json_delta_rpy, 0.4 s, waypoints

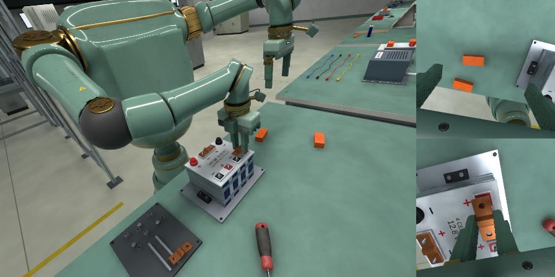R 413 26 151, 0 0 -100, 100 0 0, 21. L 412 259 284, 0 0 -100, 0 -100 0, 110. Base. Camera 680 -335 504, -61 55 -57, 73 66 -15

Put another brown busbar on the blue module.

{"right": {"position": {"x": 1.7, "y": -1.2, "z": -4.3}, "rotation": {"roll": -0.2, "pitch": 0.1, "yaw": -0.1}, "grip": 0.11}, "left": {"position": {"x": 0.0, "y": -0.3, "z": 0.1}}, "base": {"forward": 0.3, "left": 0.3, "turn_left": 0.0}}
